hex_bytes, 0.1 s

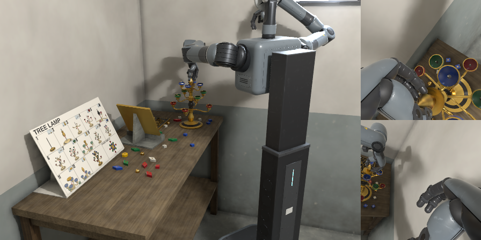R 470 168 2090, -1 100 0, -64 -1 77, 58, tips 17 10 123, 27 84 124, 6 84 124, -13 40 66. L 59 493 2156, -28 90 -32, -45 -42 -79, 22, tips 17 -28 123, 25 -66 125, 6 -66 125, -13 -40 62. Base. Camera 810, -1 34 94, 100 2 0

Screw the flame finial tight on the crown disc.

80080080080080080067580080080080080080080080080080080080080E8088018476E7A5AEDB8008008008008008008008008007FF8007DD800800800
